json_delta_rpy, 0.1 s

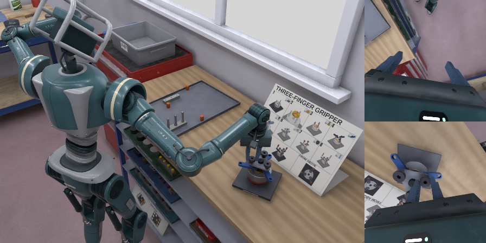R 207 -665 135, 0 0 -100, -40 92 0, 26. L 331 248 297, 0 0 -100, -42 91 0, 110. Base. Camera -762 -862 1023, 71 37 -60, 45 -89 -1

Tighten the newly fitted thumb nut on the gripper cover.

{"right": {"position": {"x": -0.7, "y": -0.5, "z": 0.0}, "rotation": {"roll": 0.0, "pitch": 0.0, "yaw": -2.3}, "grip": 0.16}}
